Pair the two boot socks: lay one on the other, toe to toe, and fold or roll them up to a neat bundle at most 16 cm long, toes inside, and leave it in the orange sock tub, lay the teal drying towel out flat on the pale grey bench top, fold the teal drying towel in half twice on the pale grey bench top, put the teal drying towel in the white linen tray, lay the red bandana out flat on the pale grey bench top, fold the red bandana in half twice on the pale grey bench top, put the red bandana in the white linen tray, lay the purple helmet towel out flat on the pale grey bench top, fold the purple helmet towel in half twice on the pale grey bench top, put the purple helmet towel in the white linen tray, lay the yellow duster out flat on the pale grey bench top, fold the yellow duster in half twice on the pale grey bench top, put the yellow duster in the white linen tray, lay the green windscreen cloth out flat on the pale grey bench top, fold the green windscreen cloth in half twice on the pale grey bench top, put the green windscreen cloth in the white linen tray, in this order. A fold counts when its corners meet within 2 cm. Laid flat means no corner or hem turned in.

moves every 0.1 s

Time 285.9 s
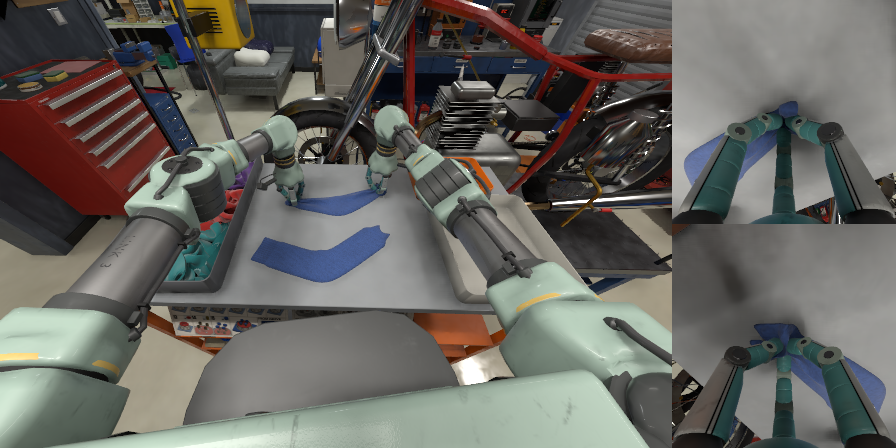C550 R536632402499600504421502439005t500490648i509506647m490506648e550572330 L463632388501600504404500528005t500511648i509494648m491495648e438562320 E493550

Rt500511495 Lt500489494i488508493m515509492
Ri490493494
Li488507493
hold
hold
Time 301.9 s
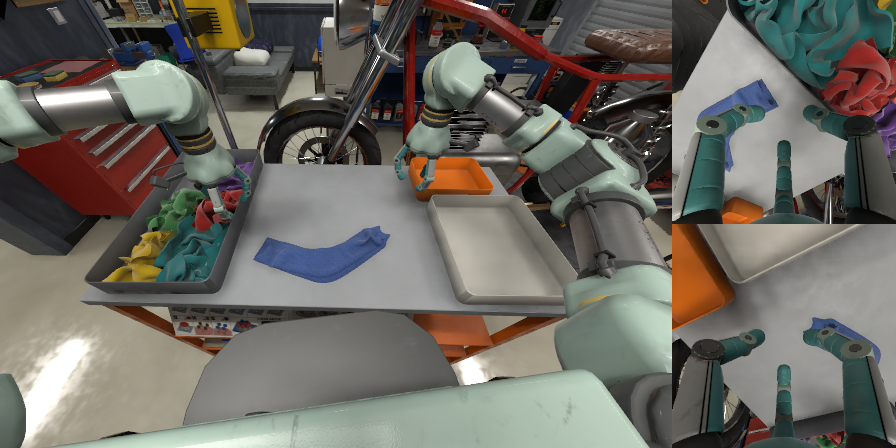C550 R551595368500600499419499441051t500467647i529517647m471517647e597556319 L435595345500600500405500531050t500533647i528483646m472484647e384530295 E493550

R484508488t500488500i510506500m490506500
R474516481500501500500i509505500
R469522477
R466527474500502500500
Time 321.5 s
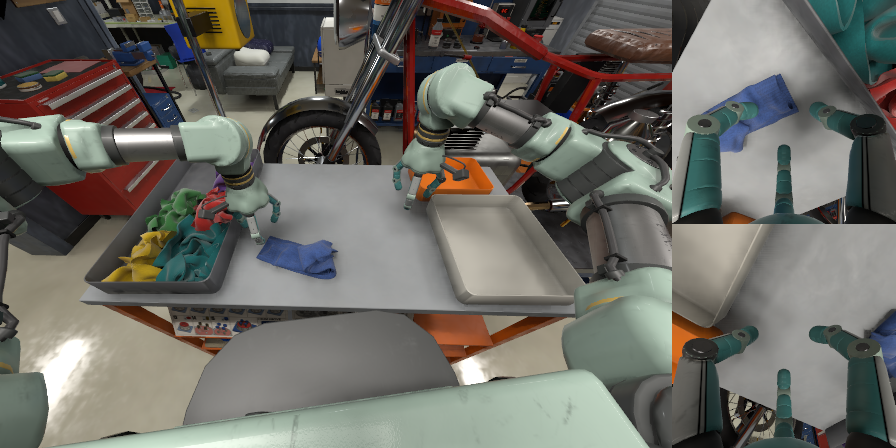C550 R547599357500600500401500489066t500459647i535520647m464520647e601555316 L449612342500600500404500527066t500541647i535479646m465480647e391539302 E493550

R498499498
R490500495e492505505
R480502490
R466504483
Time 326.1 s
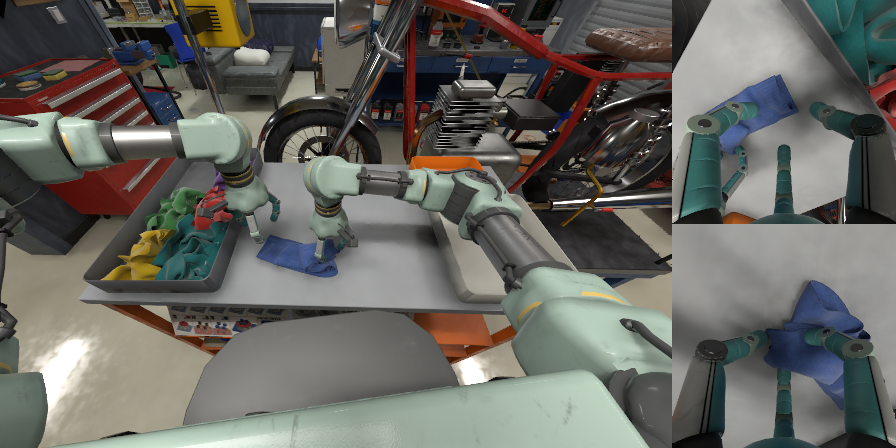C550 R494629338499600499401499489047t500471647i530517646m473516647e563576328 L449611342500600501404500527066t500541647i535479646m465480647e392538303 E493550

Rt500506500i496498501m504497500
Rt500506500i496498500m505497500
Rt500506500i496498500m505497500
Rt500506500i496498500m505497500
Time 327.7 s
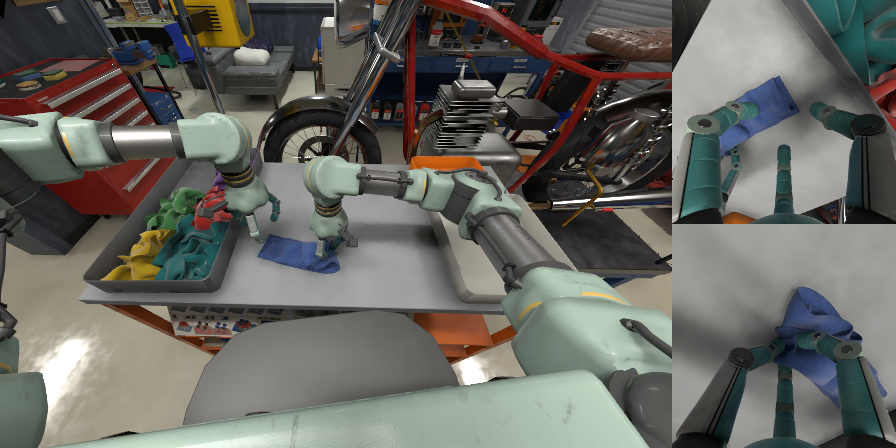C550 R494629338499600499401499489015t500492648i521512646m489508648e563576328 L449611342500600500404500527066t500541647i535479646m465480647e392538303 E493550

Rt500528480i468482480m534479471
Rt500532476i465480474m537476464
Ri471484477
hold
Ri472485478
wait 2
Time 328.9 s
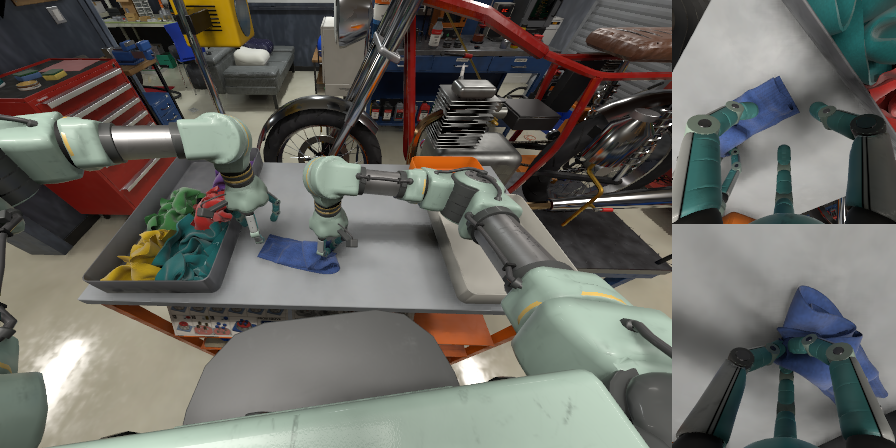C550 R494629338500600500401500489006t500495646i513506643m491509647e563576328 L449611342500600500404500527066t500541647i535479646m465480647e392538302 E493550

R501496499
hold
hold
hold
R500495498e498502499
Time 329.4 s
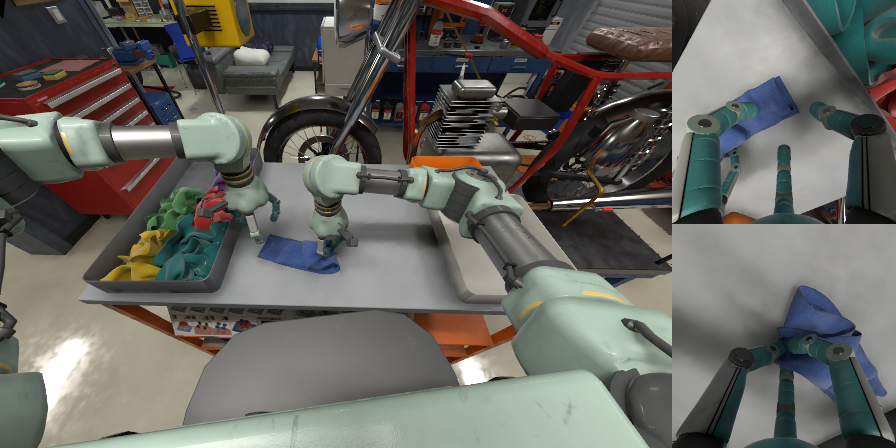C550 R494629338500600500401500489006t500495646i512506643m491509647e563575328 L449611342500600500404500527066t500541647i535479646m465480647e392538302 E493550

R499491498
R497486497
R495484496
R491484495
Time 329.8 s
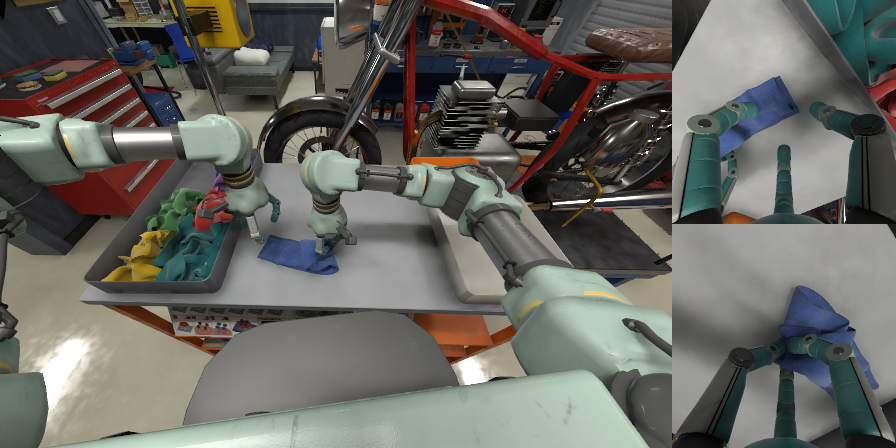C550 R493626337500600500401500490005t500495646i512506642m491509647e562574328 L449612342500600500404500527066t500541647i535479646m465480647e392539302 E493550

R488486494
R486490493
R485493494
R486496495
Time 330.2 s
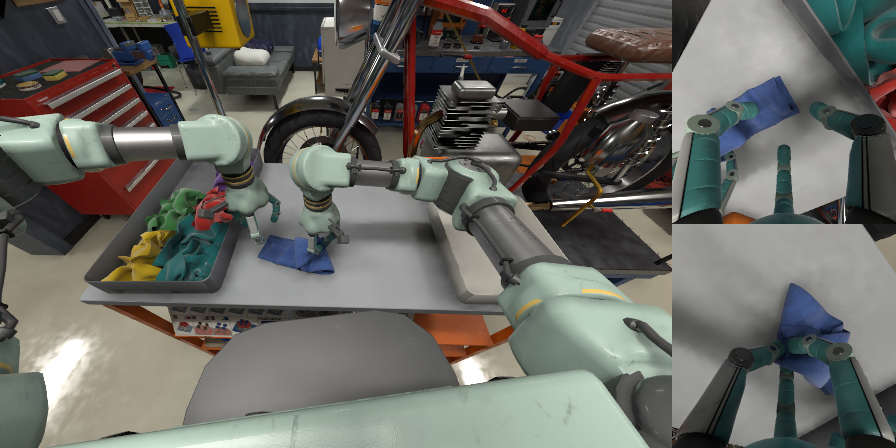C550 R488623335500600500401500489005t500495646i512506642m491509647e558570329 L449612342500600500404500527066t500541647i535479646m465480647e392539302 E493550

R489497496
R493498497
hold
hold
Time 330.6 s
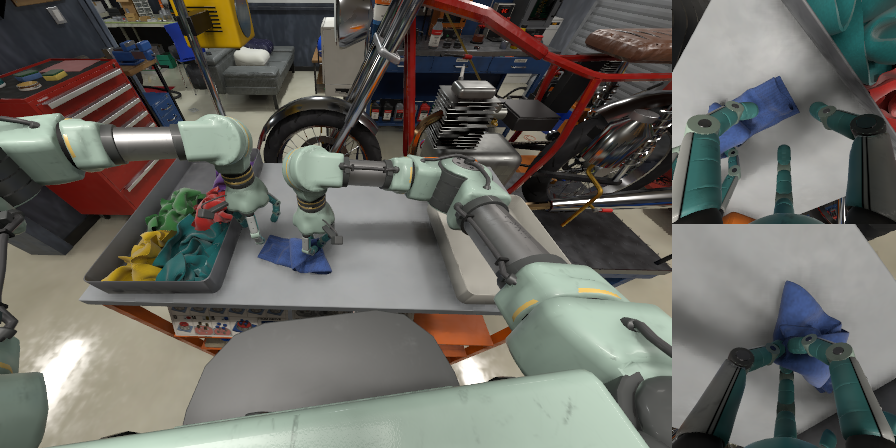C550 R485623335500600500401500489005t500495646i512506642m491509647e555570330 L449612342500600500404500527066t500541647i535479646m465480647e392539302 E493550

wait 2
R501494499
R502488500
R505480500
R508475501e506485502
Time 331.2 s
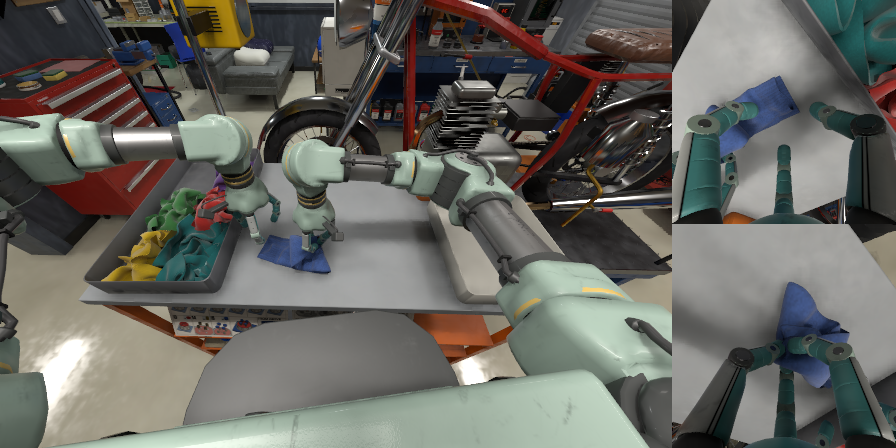C550 R486619335500600500401500489005t500495646i512506642m491509647e555568330 L449612342500600500404500527066t500541647i535479646m465480647e392539302 E493550

R512474502500499500500
R515474503500497500500
R519478504500495500500
R523480504500493500500
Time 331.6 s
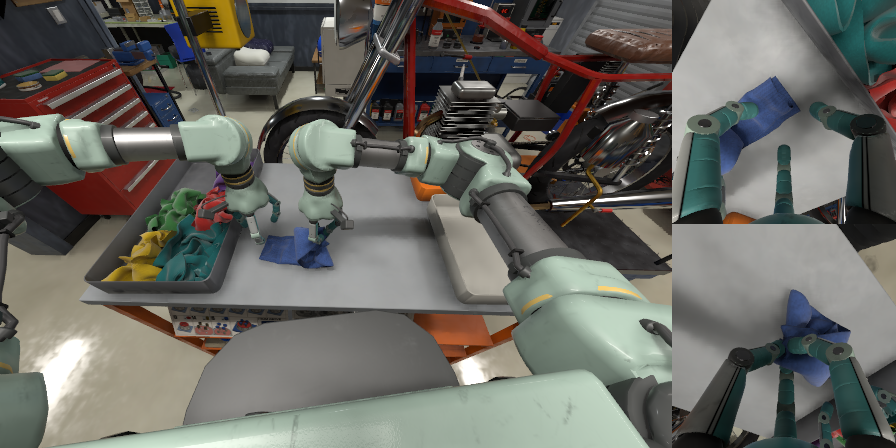C550 R490612336500600500401500487005t500495646i512506642m491509647e559562331 L449612342500600500404500527066t500541647i535479646m465480647e392539302 E493550

R525484505500492500500
R527486506500491500500
R527488507500492500500
R527491508500493500500
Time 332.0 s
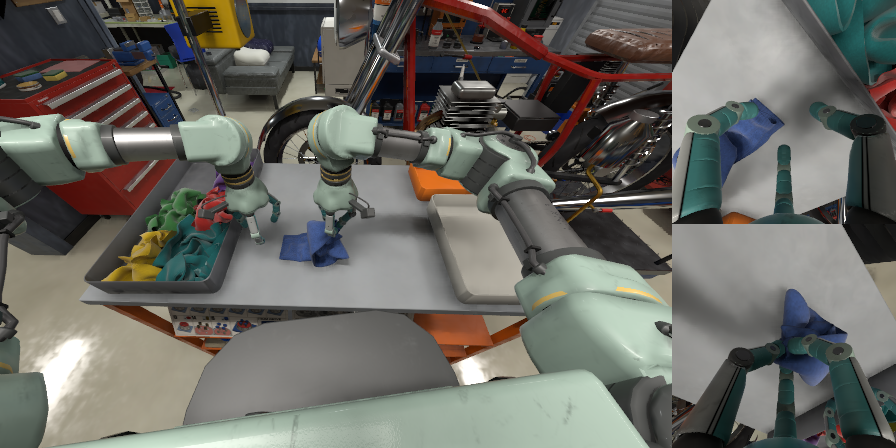C550 R499607339499600500403499477005t500495646i512506642m491509647e567559330 L449612342500600500404500527066t500541647i535479646m465480647e392539302 E493550

R523494507500494500500
R518496505500495500500e513506497
R511498502
hold
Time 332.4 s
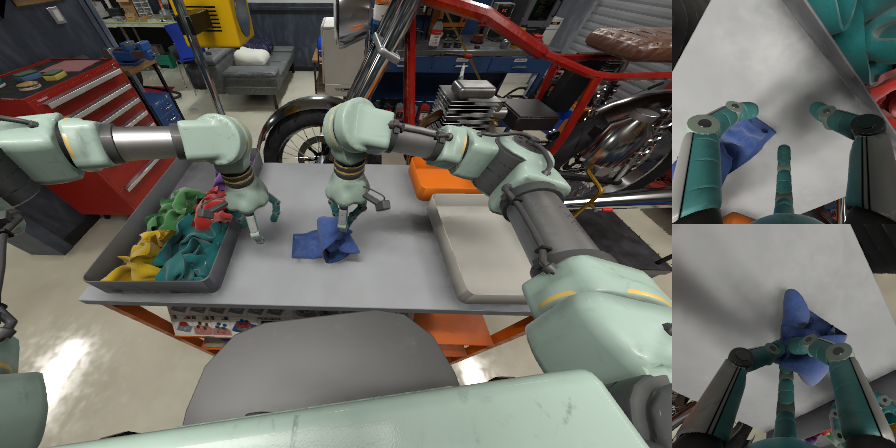C550 R505606341499600500404499472005t500495646i512506642m491509647e572559329 L449612342500600500404500527066t500541647i535479646m465480647e391538302 E493550

hold
hold
hold
hold
R504502501500499500500
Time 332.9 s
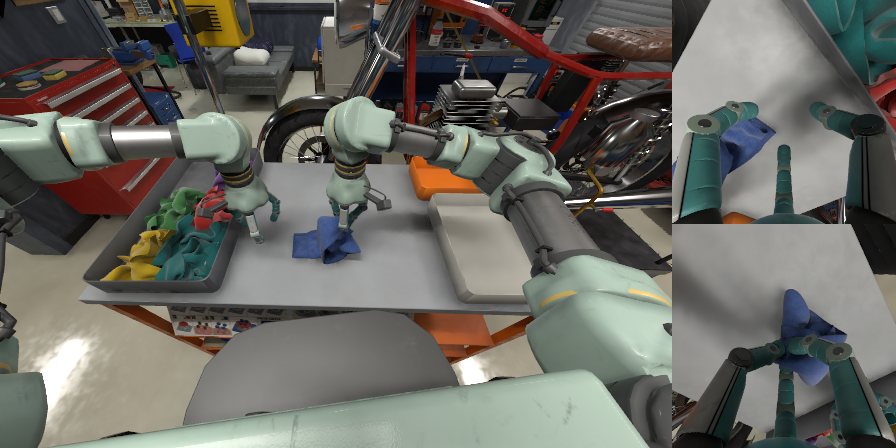C550 R505605341499600500404499472005t500495646i512506642m491509647e573559329 L449611342500600500404500527066t500541647i535479646m465480647e392538302 E493550

R507506504500497500500
R512512508500495500500
R514516511500494500500
R515519514500493500500
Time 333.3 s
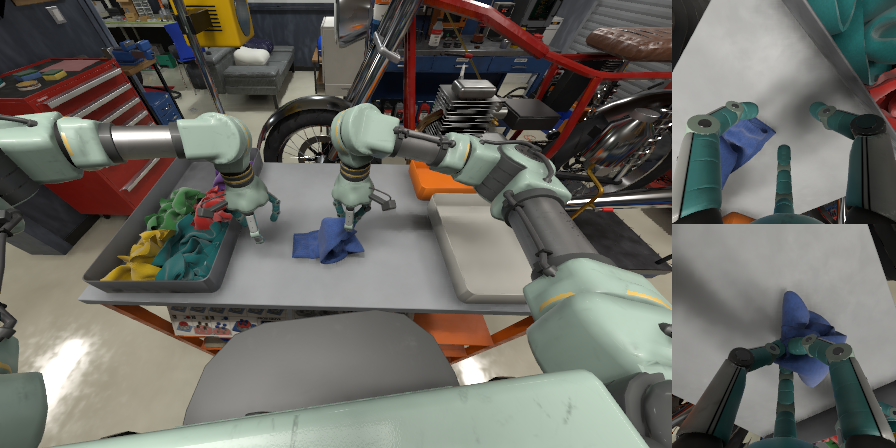C550 R508610344500600499406499467005t500495646i512506642m491509647e575563328 L449611342500600500404500527066t500541647i535479646m465480647e392538302 E493550

R514520515500493500500
R513521516500493500500
R512521516501493500500
R511521516501493500500
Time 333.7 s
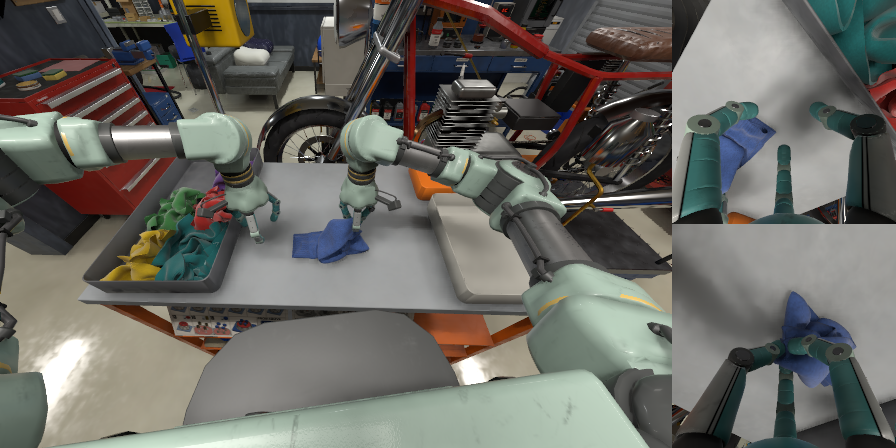C550 R512616348499600499408499461005t500495647i512506642m490509647e577570326 L449611342500600500404500527066t500541647i535479646m465480647e391538302 E493550

R510522515501493500500
R507523514500494500500e495527494
R503524512500495500500
R500521508
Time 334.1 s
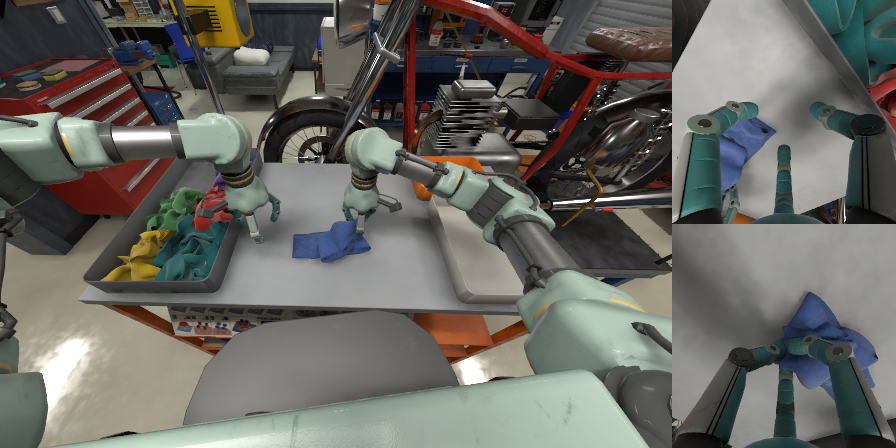C550 R514624354499600499411499454005t500495647i511506642m490509647e577578324 L449611342500600501404500527066t500541647i535479646m465480647e391538302 E493550

R500517505
hold
R500504500
R500500499
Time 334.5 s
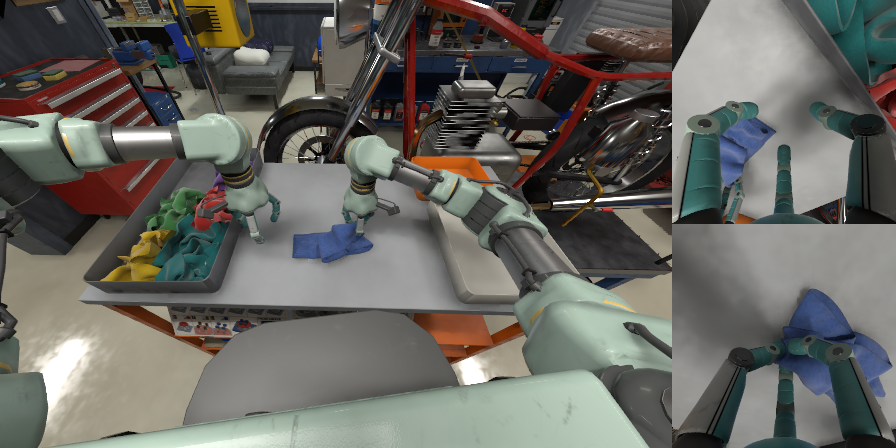C550 R514629355500600499412499453005t500495647i511506642m490509647e576582323 L449612342500600500404500527066t500541647i535479646m465480647e391539302 E493550

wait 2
Rt500528479i475486481m535477468
Rt500509491i489494492m518486484
Rt500482499i510506502m492502497
Rt500473500i520512504m478510500
Rt500470501i523515505m475513501
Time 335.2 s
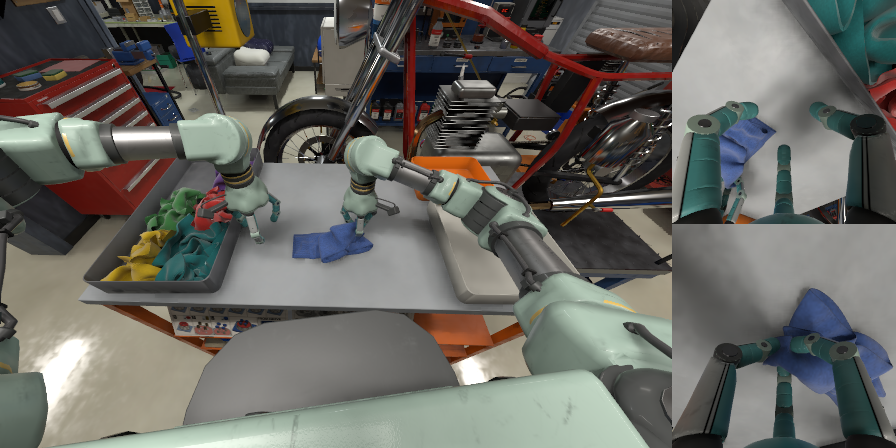C550 R514629355500600499412499453014t500486645i515508642m488507644e576582323 L449612342500600500404500527066t500541647i535479646m465480647e392539302 E493550

Rt500479501i517510503
Rt500492500i506504501m492505500
Rm499501500
hold
hold
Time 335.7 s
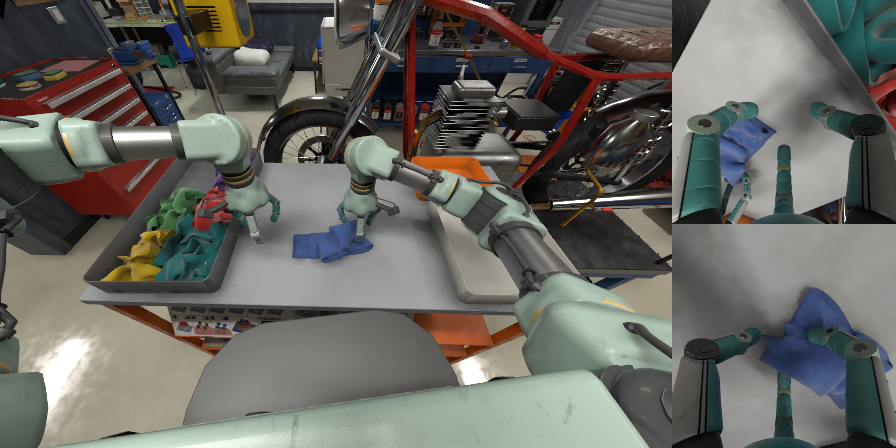C550 R514629355500600499412499453060t500462646i533519647m467519646e576582323 L449612342500600500404500527066t500541647i535479646m465480647e392539302 E493550

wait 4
R501488499
R501475499
R504458499
R509448500500502500500
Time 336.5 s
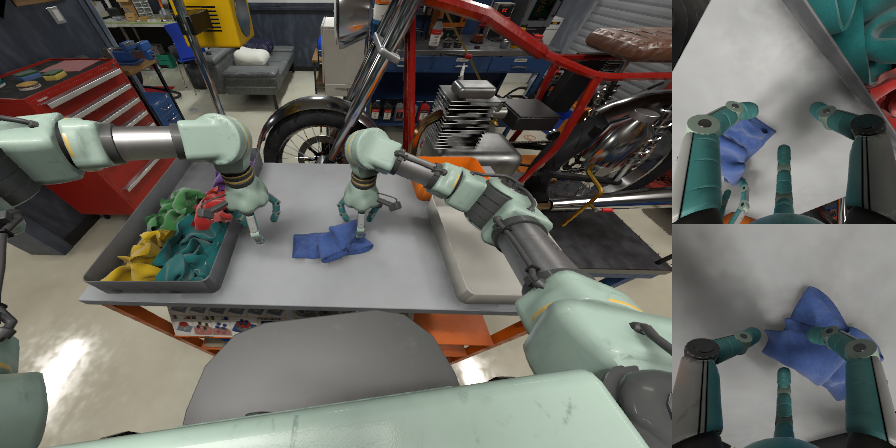C550 R514625355499600500412499453060t500462646i533519647m467519646e576577324 L449612342500600500404500527066t500541647i535479646m465480647e391539302 E493550

R520447503500506500500e514460505
R531452507500509500500
R544462511500511500500
R553469515500510500500
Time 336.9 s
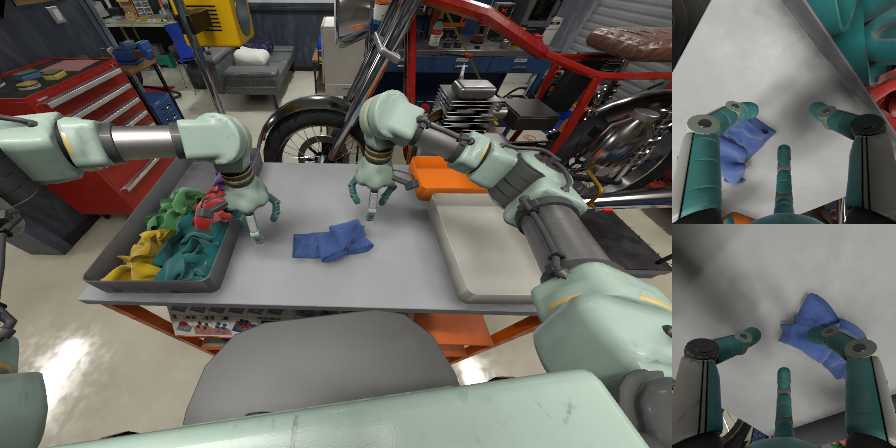C550 R523607357500600500408500460060t500462646i533519647m467519646e583564325 L449611342500600500404500527066t500541647i535479646m465480647e392538302 E493550

R558478517500509500500
R557485517500508500500
R548490514500507500500
R536494511e514501492
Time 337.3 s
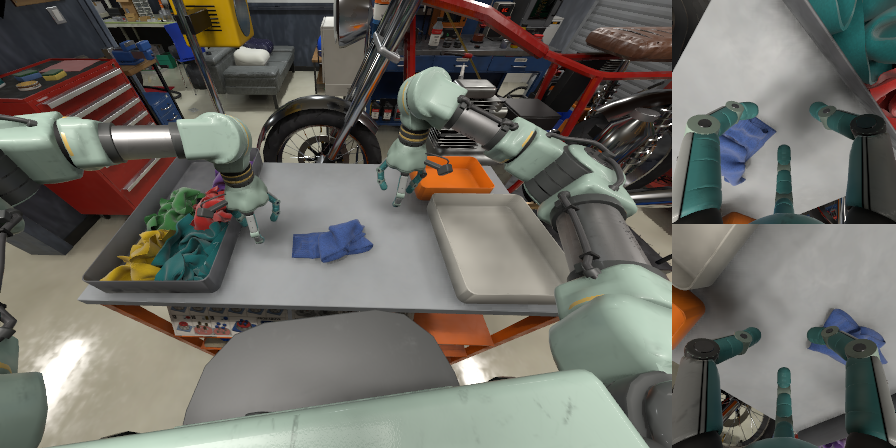C550 R539602362499600500405499469060t500462646i533519647m467519646e594559320 L449611342500600500404500527066t500541647i535479646m465480647e391538302 E493550

R521496506500503499500e506503496
hold
hold
hold
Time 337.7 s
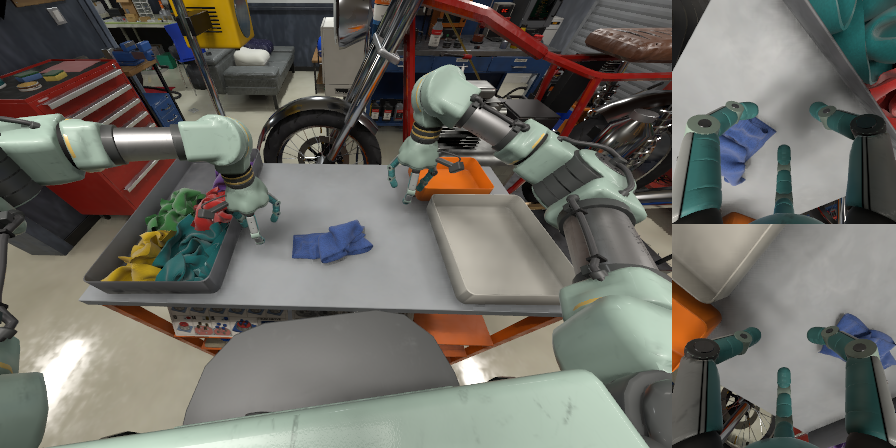C550 R546601365500600500404500472060t500462646i533519647m467519646e596560319 L449612342500600500404500527066t500541647i535479646m465480647e391539302 E493550

R500498499500500500500
hold
hold
L507499499500498500500t500495500i496503500m505503500
L515501500500495500500
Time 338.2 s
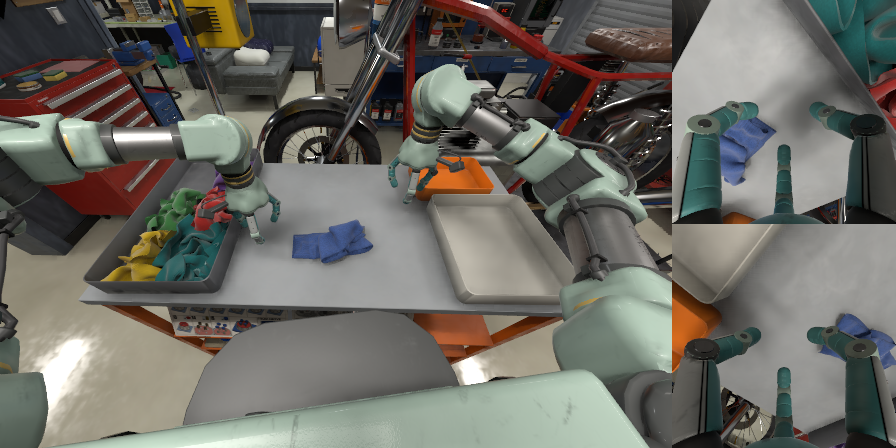C550 R546601365500600500404499472060t500462646i533519647m467519646e596560319 L450612342500600500404500527065t500540647i535479646m465480647e391539303 E493550

L526504501500490500500t500495500m505503500
L533509502500486500500t500495500i496502500m505503500
L537514502500484500500t500495500i496502500
L537518502500483500500t500499500i499500500m501501500
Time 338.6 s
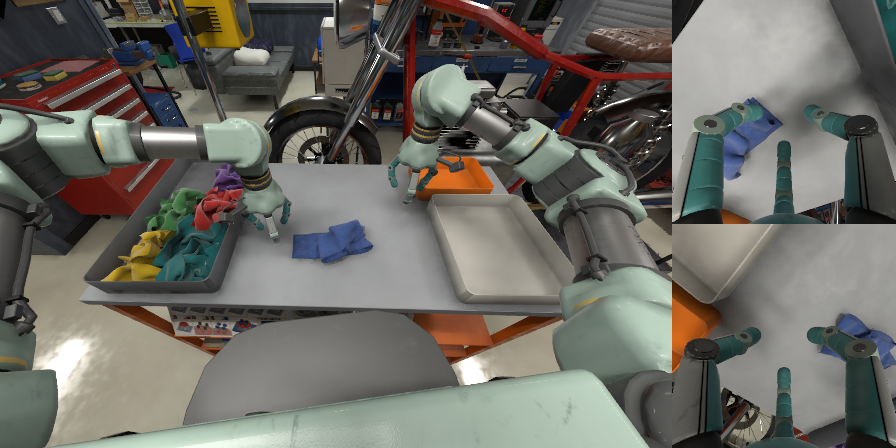C550 R546601365500600500404500472060t500462646i533519647m467519646e597560319 L457614342500600500401500517053t500534647i531482646m471483647e399539307 E493550

L534522501500483500500t500494498i492505498m509505497
L529526499500484500500t500499500i498501500m501500500
R499498498 L523531498500488499500t500494498i493504498m507504497
L516534499501492499500t500502501i502499501m497498501
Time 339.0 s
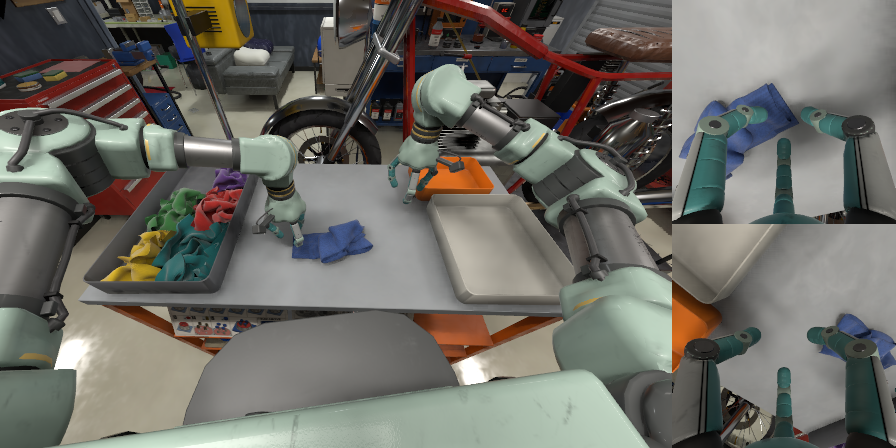C550 R546601365500600500404499472060t500462646i533519647m467519646e596560319 L469623343500600500400500496043t500530646i526485646m476486646e409542312 E493550

L509531499m497498501
L503524499t500503501
L500514499
L499506498500500500500
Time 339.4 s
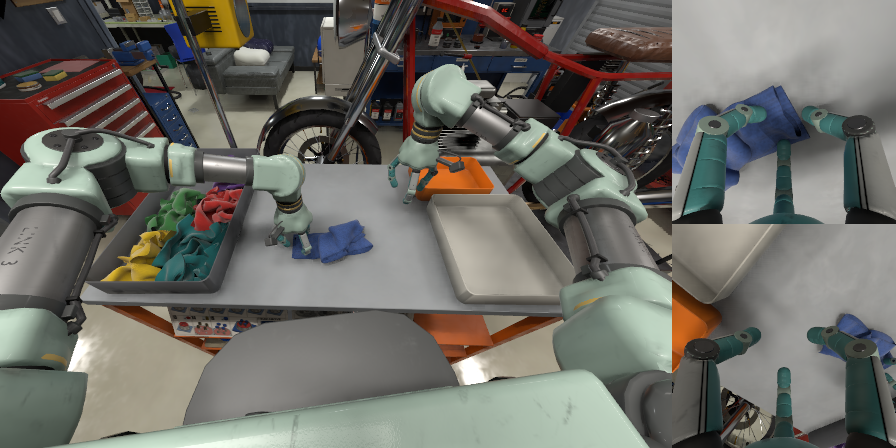C550 R546601364500600500404499472060t500462646i533519647m467519646e596560319 L471632343500600500400500493047t500532646i527484646m473484647e411549314 E493550

hold
hold
Lm499500500
hold
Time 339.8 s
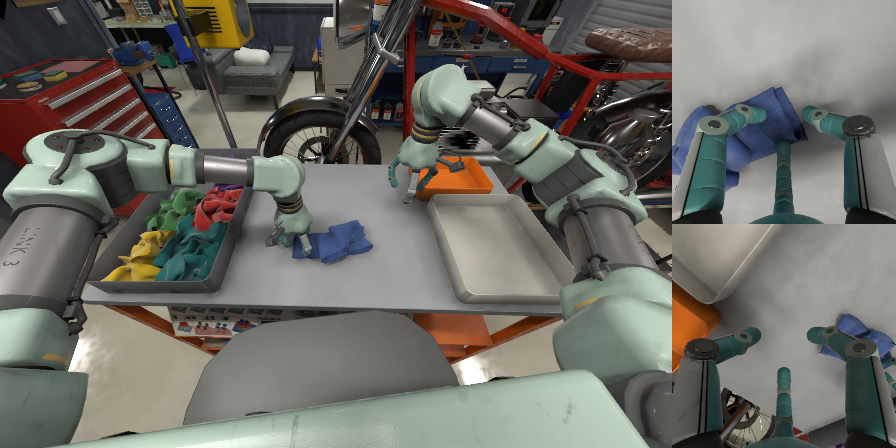C550 R546601365500600500404499472060t500462646i533519647m467519646e596560319 L471632343500600500400500493046t500532646i527485646m473484646e411549314 E493550

Lt500498500i499500501m501501500
Lt500495500i497502500m503502500
hold
L499501499t500495500i497502500m503502500
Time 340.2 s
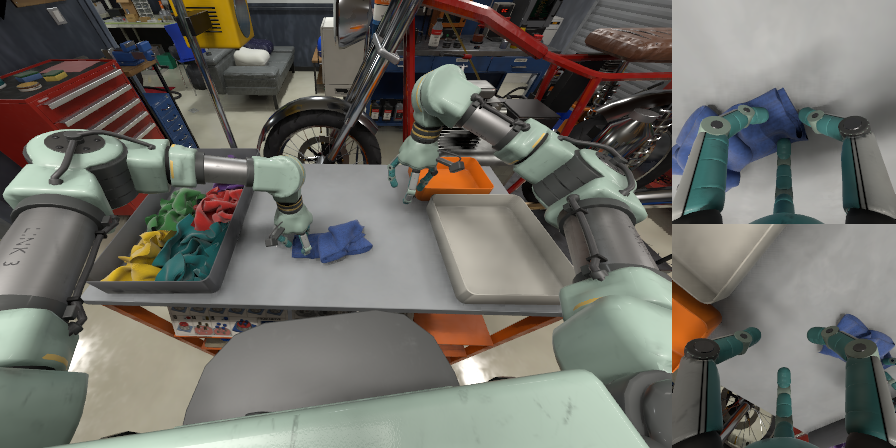C550 R546601365500600500404499472060t500462646i533519647m467519646e596560319 L471632343500600500400500493040t500527646i524486646m476486646e411549314 E493550

Lt500495500i497502500m503502500
Lt500495500i497501501m503502501
Lt500495500i497501501m503502501
Lt500495500i497501501m503502500
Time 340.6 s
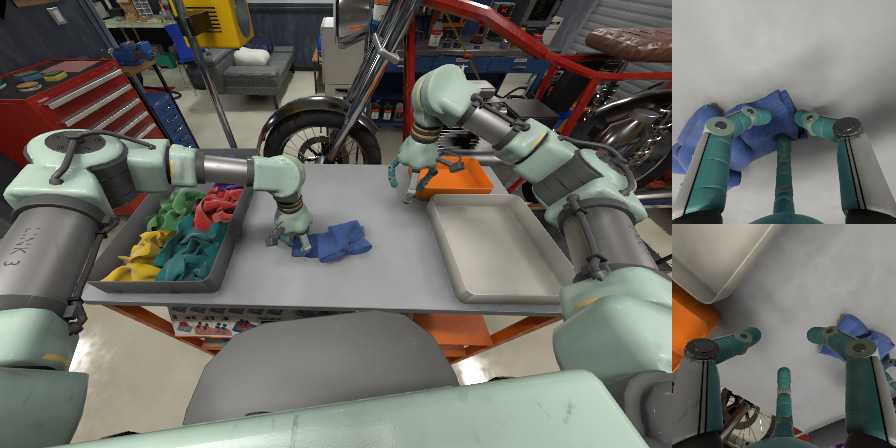C550 R546601365500600500404499472060t500462646i533519647m467519646e596560319 L471632343500600500400500493031t500521646i521488646m479488647e411549314 E493550

L499501498t500495500i497502500m504502500
Lt500495500i497502500m504502500
Lt500495500i497502500m504502500
Lt500495500i497501501m504502500
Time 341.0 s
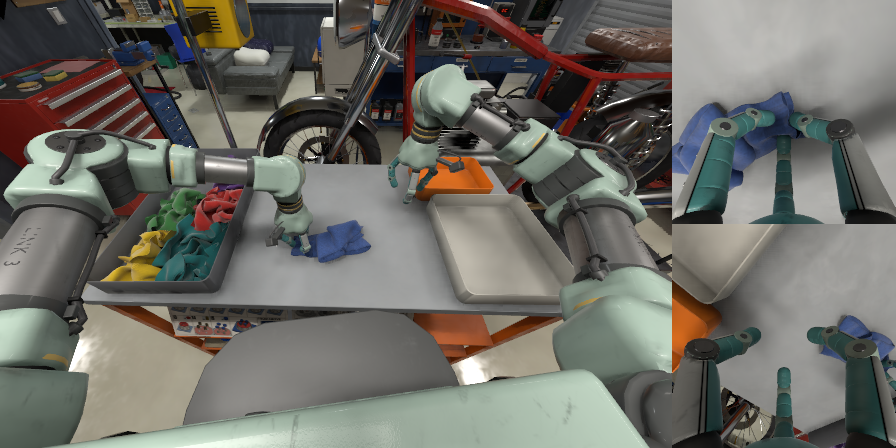C550 R546601365500600500404499472060t500462646i533519647m467519646e596560319 L472632343500600500400500493021t500515647i518490646m483490646e411549314 E493550

Lt500495500i497501501m504502500
Lt500495500i497501501m503502500
Lt500495500i497502500m503502500
Lt500495500i497502500m504502500
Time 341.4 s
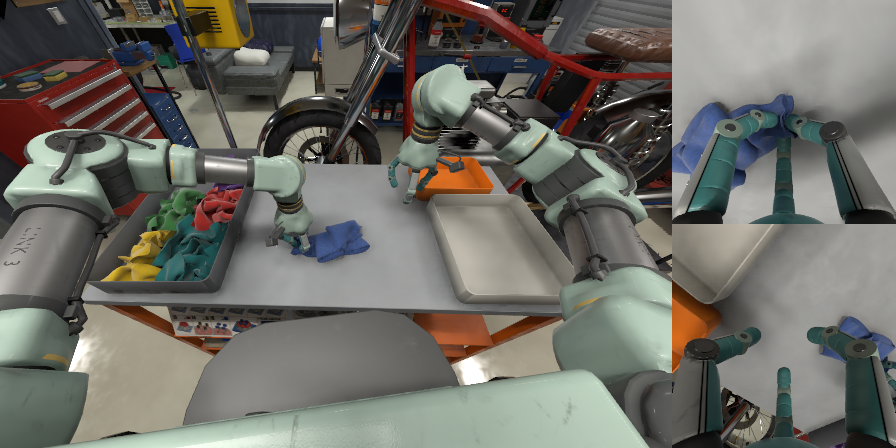C550 R546601365500600500404499472060t500462646i533519647m467519646e596560319 L472632343500600500400500493012t500510647i514492646m487492646e411549314 E493550

Lt500495500i497502501
Lt500495500i497502501m504502501
Lt500494499i497502500m504503500
Lt500493499i495502500m505503500
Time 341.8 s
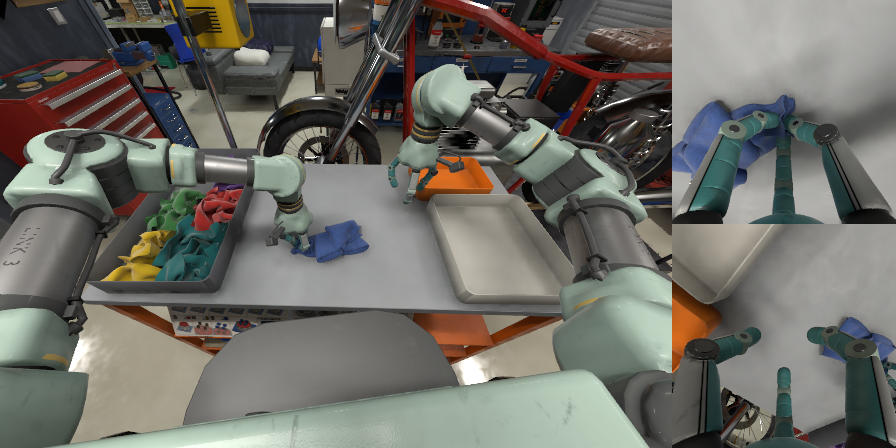C550 R546601365500600500404499472060t500462646i533519647m467519646e596560319 L472632343500600500400500493007t500507648i512493647m489493648e411549314 E493550

Lt500497499i499500500m504503499
Lt500490495i490506495m510507494
Lt500481489i480512487m521513486
R501498499 L499498498t500474483i472516479m529518477
R504497499 L500488498500500499500m528518478
R509495499 L502475498500500497500
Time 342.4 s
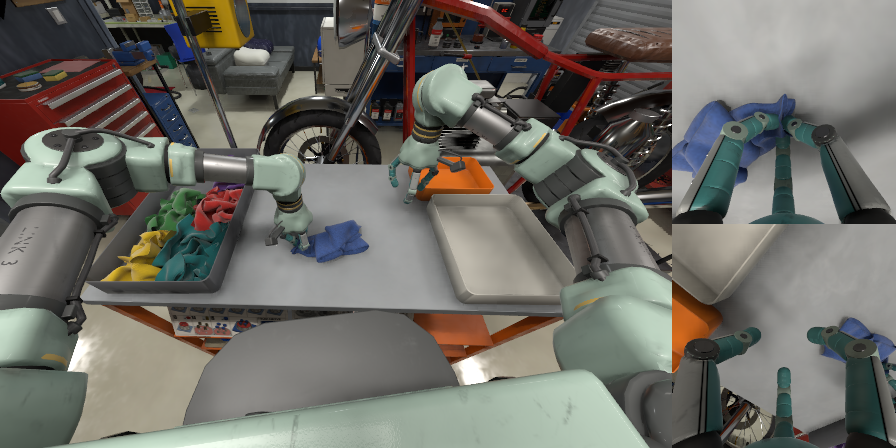C550 R547601365500600499404499472060t500462646i533519647m467519646e597560318 L472631343501600500400501493004t500505648i510493647m491493647e411548314 E493550

R515492498 L505459498501500494500
R520490497 L508448499501500492500
R525489496 L510442499501500490500
R527490496 L513441500501500488500
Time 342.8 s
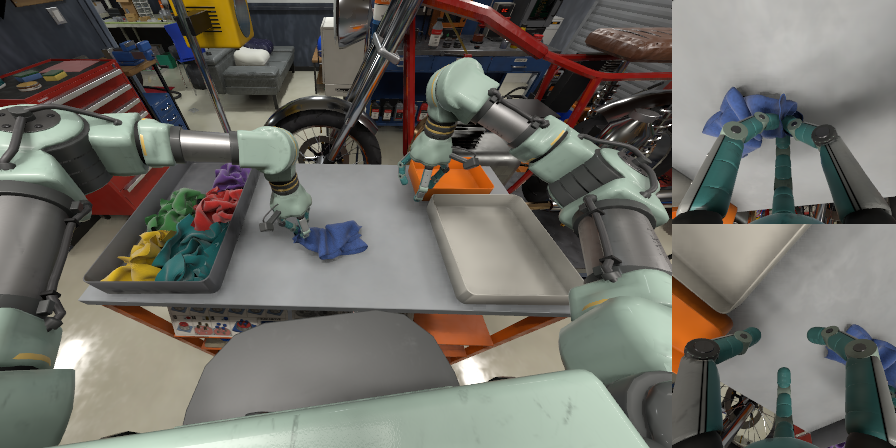C550 R553599364500600500404499472060t500462646i533519647m467519646e601559316 L474617343508600501401508493004t500505648i510493647m491493647e408540312 E493550

R529490496 L516441501502500486500t500476484
R529491496 L518443501502500484500
R530491496 L521445501502500483500
R530492496 L524447501502500483500
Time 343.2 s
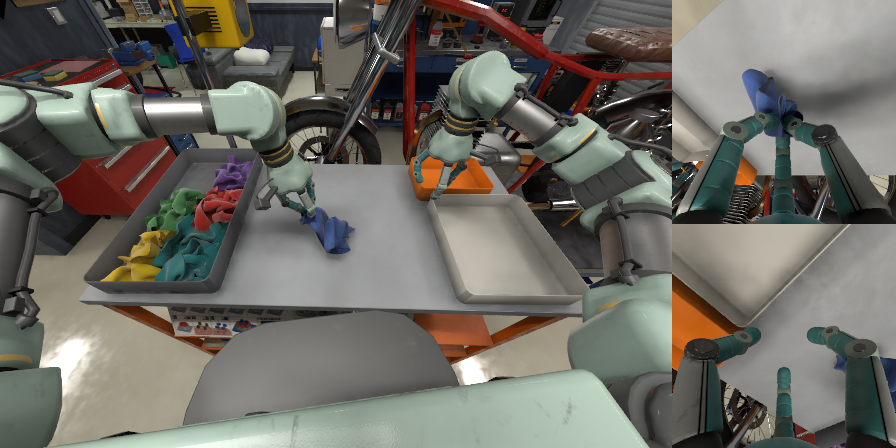C550 R563596363499600500404499472060t500462646i533519647m467519646e606557312 L481596344527596503404527493004t500505648i510493647m491493647e404534309 E493550

R529492495 L526448501502500483500
R528493495 L527448501502501484500
R526493494 L528447502502500484500
R525493494 L529447502502500484500
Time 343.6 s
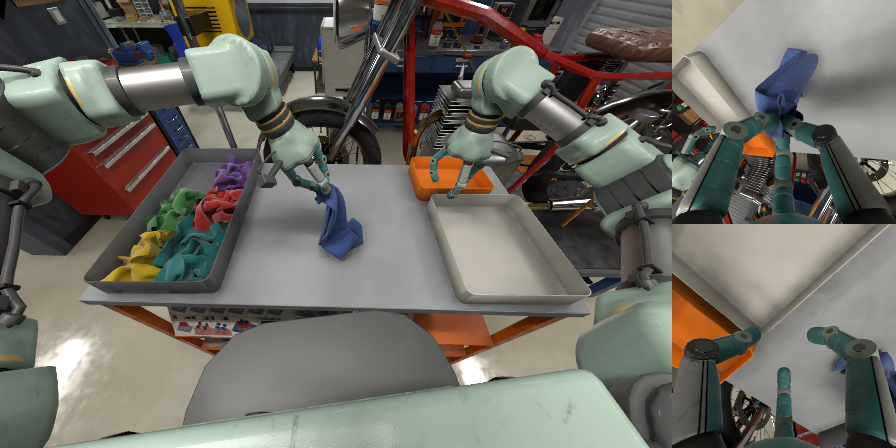C550 R573594362499600500404499472060t500462646i533519647m467519646e612556308 L491580345543590505410543494004t500505648i510493647m491493647e403530308 E493550

R524493494 L530447502502500484500m528518478
R523492493 L531447501502500484500
R521493493e508501492 L532448499502500484500
R519493492 L533449499502500484500
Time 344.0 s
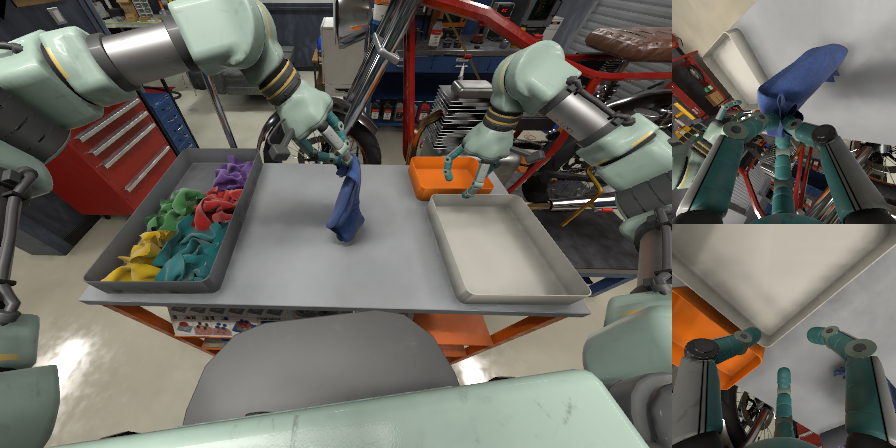C550 R580592360499600500404499472060t500462646i533519647m467519646e616555304 L502562346558581507419559495004t500505648i510493647m491493647e406527308 E493550

R518494493 L533451498502500484500e514493504
R517494493 L533451499501500484500
R515495494e506495494 L532451500502500485500
R513497494e506495494 L532451501502500485500
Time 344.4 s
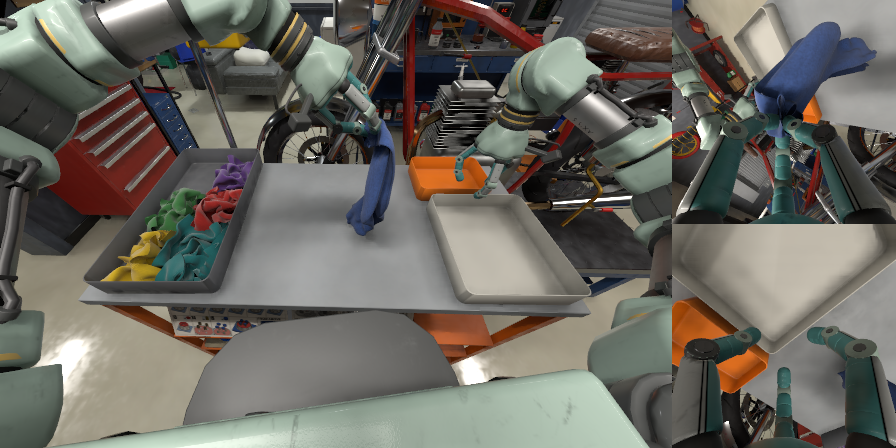C550 R586591358499600500404499472060t500462646i533519647m467519646e619554300 L513547346571570508430571496004t500505647i510493647m491493647e410525309 E493550

R511498495 L532451500502500486500
R509499495 L531454500501500487500
R506498496 L526461499501500490500
R503499497 L519472499501500492500
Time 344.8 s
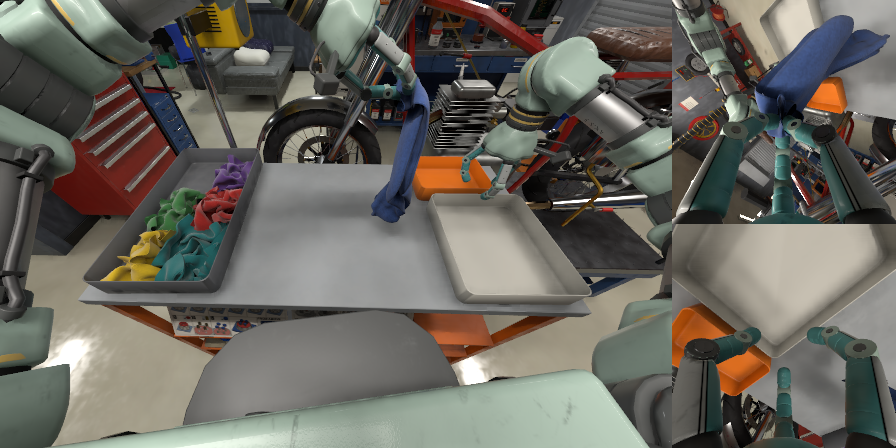C550 R589591357499600500404499472060t500462646i533519647m467519646e621553298 L523532346580560509440580497004t500505647i510493647m491493647e417522310 E493550

R501499498 L510483499
hold
hold
hold
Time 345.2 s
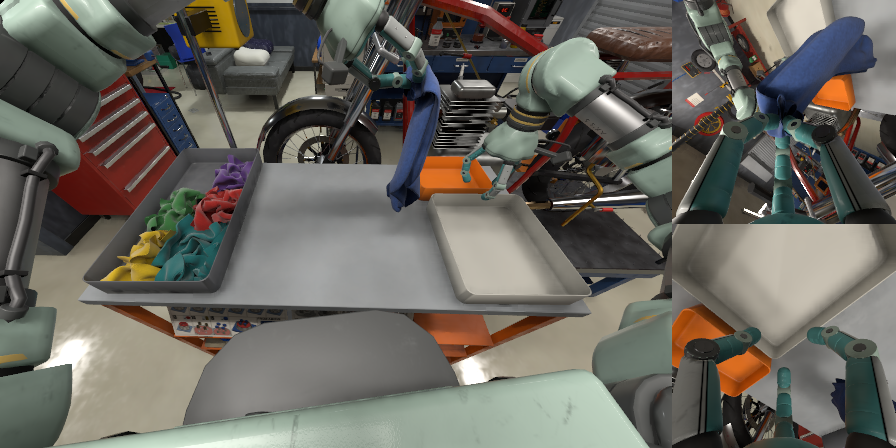C550 R589591357500600500404499472060t500462646i533519647m467519646e621553298 L525529347581557509443582497004t500505647i510493647m491493647e419521311 E493550

hold
hold
hold
R498498498 L498499498
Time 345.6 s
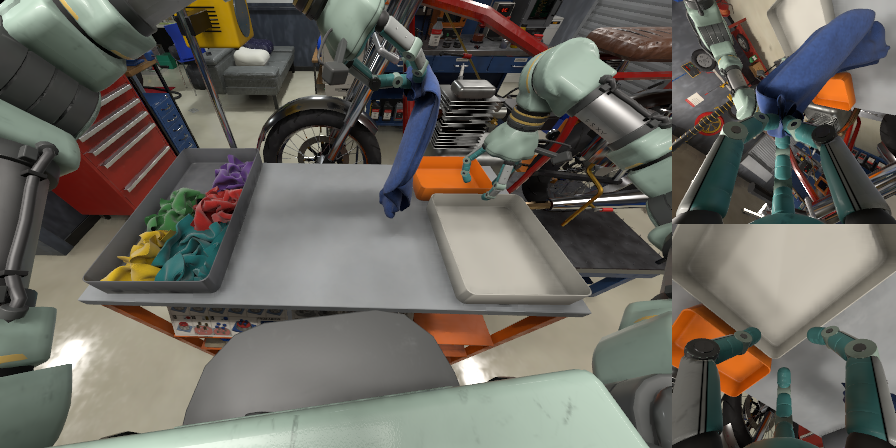C550 R589591357500600500404499472060t500462646i533519647m467519646e621553298 L525529347581557509443582497004t500505647i510493647m491493647e419521311 E493550

L497499497
R497497498
hold
hold
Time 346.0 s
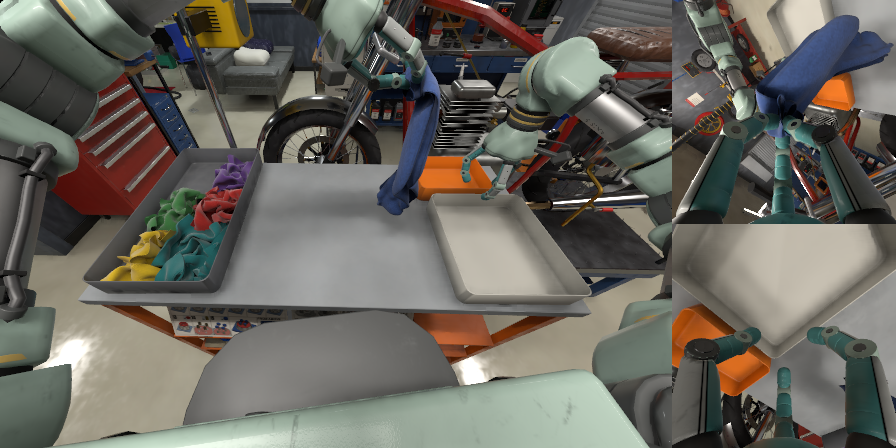C550 R589591357500600500404499472060t500462646i533519647m467519646e621553298 L525529346581557509443582497004t500505647i510493647m491493647e418521311 E493550

hold
hold
hold
hold
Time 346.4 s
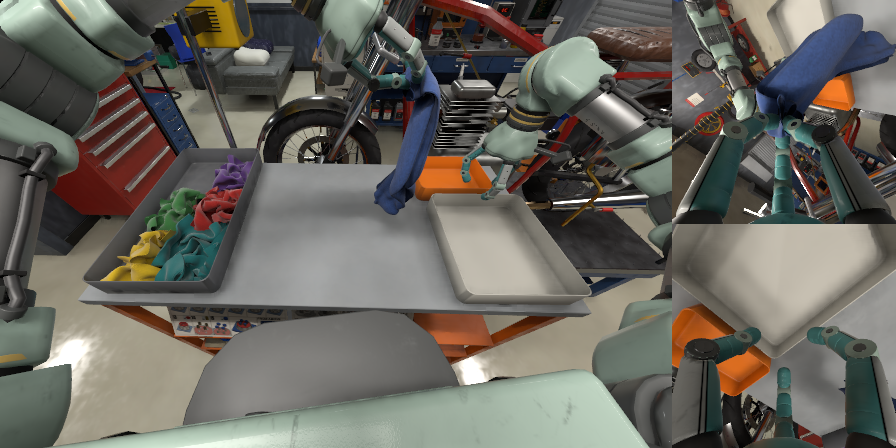C550 R589591357500600500404499472060t500462646i533519647m467519646e621553298 L525529346581557509443582497004t500505647i510493647m491493647e418521311 E493550

L504505498
L509512498
L514523497
L515531497
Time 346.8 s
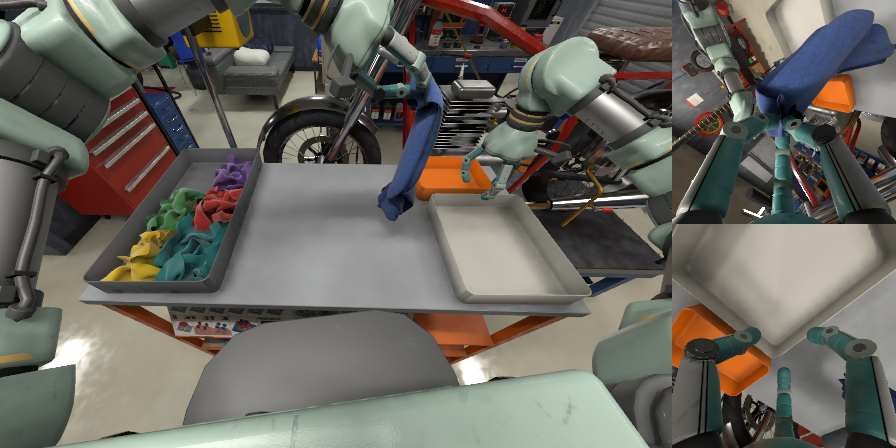C550 R589591357500600500404499472060t500462646i533519647m467519646e621553298 L528534346581557509443582497004t500505647i510493647m491493647e419523312 E493550

L511538497e503520508
L504541497
L495542498
L487541497
